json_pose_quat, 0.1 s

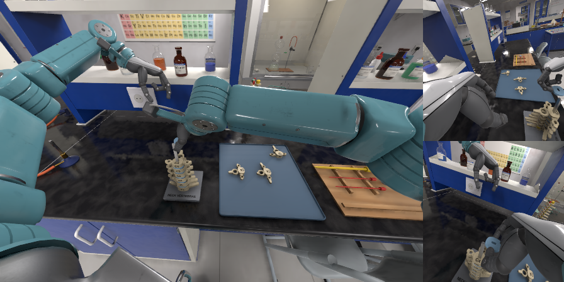R 383 247 256, -16 41 -90, 94 34 -1, 14, tips 18 26 106, 17 66 108, 6 44 66. L 503 397 326, -28 -38 -88, -82 58 1, 29, tips 16 -16 125, 16 -77 126, 6 -44 74. Base. Head 23 40. Camera 129 33 527, 71 30 -64, 40 -92 0
{"right": {"position": [0.383, 0.247, 0.256], "rotation": [0.186, -0.561, -0.797, -0.126], "gripper": 0.014, "thumb": [0.018, 0.026, 0.106], "index": [0.017, 0.066, 0.108], "middle": [0.006, 0.044, 0.066]}, "left": {"position": [0.503, 0.397, 0.326], "rotation": [0.216, 0.446, -0.862, 0.108], "gripper": 0.029, "thumb": [0.016, -0.016, 0.125], "index": [0.016, -0.077, 0.126], "middle": [0.006, -0.044, 0.074]}, "base": [0.000, 0.000, 0.000], "head": [0.407, 0.693]}

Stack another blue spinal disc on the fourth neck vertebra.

{"right": {"position": [0.377, 0.262, 0.256], "rotation": [0.187, -0.566, -0.794, -0.117], "gripper": 0.011, "thumb": [0.017, 0.028, 0.105], "index": [0.018, 0.063, 0.107]}, "left": {"position": [0.503, 0.398, 0.326], "thumb": [0.016, -0.015, 0.125], "index": [0.016, -0.078, 0.126]}}
